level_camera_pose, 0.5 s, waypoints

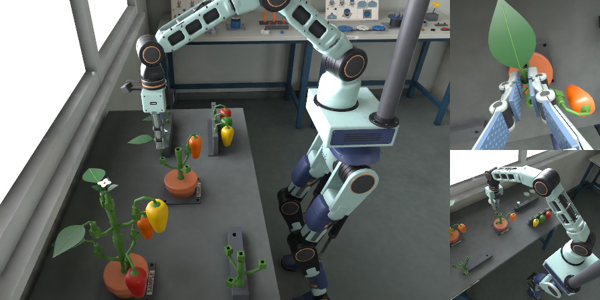R -192 614 918, 0 100 0, -5 0 100, 11. Base. Camera 821, 0 58 82, 100 0 0
R452654480500600500495500600011 B500500500

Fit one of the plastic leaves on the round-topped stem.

R452658479500600500495500600001
